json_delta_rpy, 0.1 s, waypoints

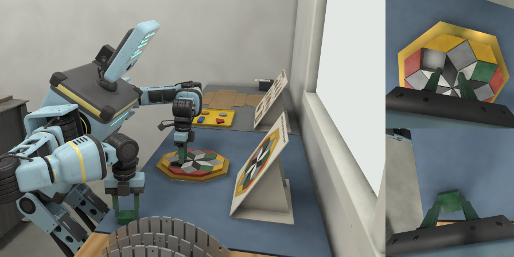R 340 -376 878, 0 0 -100, 97 24 0, 48. L 426 22 890, 0 0 -100, 1 100 0, 41. Base. Camera 704 -1259 1464, -17 93 -32, 98 19 1

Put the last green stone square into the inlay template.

{"right": {"position": {"x": -0.4, "y": 0.1, "z": -0.1}, "rotation": {"roll": -0.1, "pitch": 0.2, "yaw": -0.4}, "grip": 0.35}, "left": {"position": {"x": -0.1, "y": 0.0, "z": 0.0}, "rotation": {"roll": -0.3, "pitch": 0.0, "yaw": -0.5}, "grip": 0.40}, "base": {"forward": 0.2, "left": 0.0, "turn_left": 0.0}}
